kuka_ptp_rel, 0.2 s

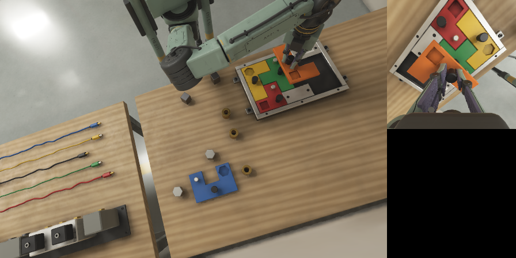R joints 22 118 -69 102 123 -103 140, 566 258 119, -1 -1 -100, -79 -62 1, 20. Torso joints 521. Base. Camera 875 -111 769, -33 -3 -94, 38 91 -16

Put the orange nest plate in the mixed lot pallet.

PTP_REL {A1 -5.22, A2 -2.60, A3 -1.94, A4 -0.99, A5 -3.30, A6 0.30, A7 2.81}
GRIP(0.2)
